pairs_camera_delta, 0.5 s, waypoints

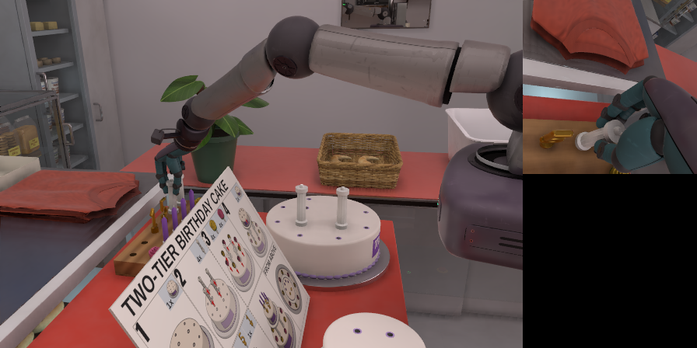R -228 36 1172, 2 94 35, -75 -21 63, 13, tips 15 30 125, 24 57 126, 6 59 125, -10 40 66, -21 39 60. Base. Camera 539, -2 -94 -35

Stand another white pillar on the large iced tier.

position x=+25 y=-86 z=-41 rotation rx=+0.2 ry=+2.3 rz=+0.9 grip=-13 thumb thumb_x=+1 thumb_y=+14 thumb_z=-4 index index_x=-2 index_y=-8 index_z=-2 middle middle_x=+0 middle_y=-5 middle_z=-2 ring ring_x=+0 ring_y=+0 ring_z=-5 little little_x=+1 little_y=+0 little_z=-5
